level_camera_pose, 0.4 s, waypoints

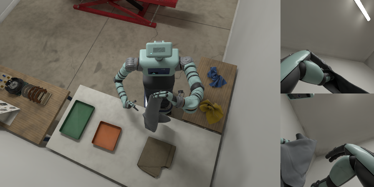R -167 1278 363, 70 -34 -63, -25 -94 22, 64, tips 13 1 105, 17 77 106, 3 78 105. L -1 778 285, -98 17 12, 17 99 -3, 0, tips 13 -36 104, 18 -41 105, 3 -37 105. Base. Camera 1580, -9 93 36, 99 10 0
R458819341570466437475406522064t500500500i500500500m500500500 L500694321402517512517599497000t500500500i500500500m500500500 B500500500

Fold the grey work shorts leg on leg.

R458819340569465436474406524064 L499695319402518507518598498000t505468480i498521487m502510493
